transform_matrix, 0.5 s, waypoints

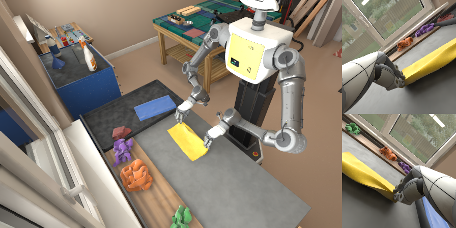R 500 -122 58, 36 0 -93, 93 1 36, 0, tips 17 40 135, 25 53 135, 7 52 135, -11 51 131. L 497 128 57, 36 0 -93, -93 -1 -36, 0, tips 17 -39 136, 26 -51 135, 7 -51 136, -11 -52 131. Base. Camera 1025 611 1061, -37 -59 -72, -81 58 -7
right matrix: -0.008 0.934 0.358 0.500 1.000 0.008 0.000 -0.122 -0.003 0.358 -0.934 0.058; gripper: 0.000; thumb: 0.017 0.040 0.135; index: 0.025 0.053 0.135; middle: 0.007 0.052 0.135; ring: -0.011 0.051 0.131
left matrix: 0.009 -0.933 0.360 0.497 -1.000 -0.009 0.000 0.128 0.003 -0.360 -0.933 0.057; gripper: 0.000; thumb: 0.017 -0.039 0.136; index: 0.026 -0.051 0.135; middle: 0.007 -0.051 0.136; ring: -0.011 -0.052 0.131
base: 0.000 0.000 0.000

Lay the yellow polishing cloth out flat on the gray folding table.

right matrix: -0.007 0.894 0.447 0.468 1.000 0.004 0.008 -0.123 0.005 0.447 -0.894 0.030; thumb: 0.020 0.062 0.126; index: 0.022 0.040 0.130; middle: 0.006 0.046 0.132
left matrix: 0.009 -0.893 0.449 0.465 -1.000 -0.008 0.003 0.128 0.001 -0.449 -0.893 0.030; thumb: 0.019 -0.065 0.126; index: 0.022 -0.040 0.130; middle: 0.006 -0.045 0.132
